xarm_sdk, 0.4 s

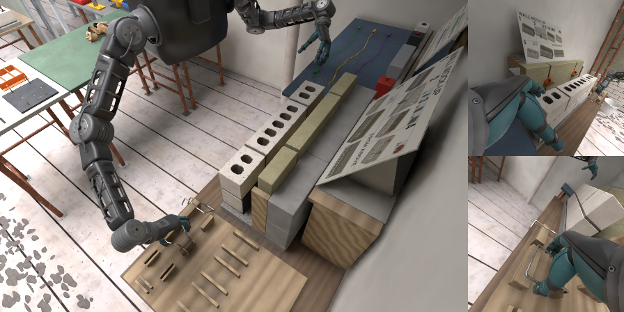R 445 -482 773, 9 4 -100, -13 99 3, 72, tips 15 5 125, 21 94 126, 4 91 125, -12 88 122. L 323 371 1040, -13 -70 -70, -96 27 -9, 96, tips 15 12 123, 21 -106 124, 4 -106 125, -13 -107 122. Base. Camera 905 -542 1672, -50 39 -78, 67 74 -6
right.set_servo_cartesian([444.6, -482.2, 772.6, 178.4, 5.4, -172.4])
right.set_gripper_position(640)
right.move_thumb(15.1, 5.4, 125.0)
right.move_index(20.8, 94.3, 125.6)
right.move_middle(3.7, 90.9, 125.5)
right.move_ring(-12.1, 87.9, 121.9)
left.set_servo_cartesian([323.1, 370.7, 1040.3, -172.8, -44.9, -111.0])
left.set_gripper_position(850)
left.move_thumb(15.1, 12.0, 123.1)
left.move_index(21.1, -105.7, 124.2)
left.move_middle(4.0, -106.2, 125.3)
left.move_ring(-12.5, -106.9, 121.5)
base.move(0.0, 0.0, 0.0)

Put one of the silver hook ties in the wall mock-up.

right.set_servo_cartesian([445.5, -471.9, 838.7, 178.6, 6.0, -172.4])
right.set_gripper_position(510)
right.move_thumb(15.9, 19.6, 124.7)
right.move_index(20.2, 81.7, 126.6)
right.move_middle(3.9, 86.7, 125.4)
right.move_ring(-12.1, 87.6, 121.9)
left.set_servo_cartesian([323.1, 370.3, 1040.2, -172.8, -44.9, -111.1])
left.move_thumb(15.0, 12.0, 123.1)
left.move_index(21.1, -105.6, 124.2)
base.move(0.0, -0.1, 0.0)
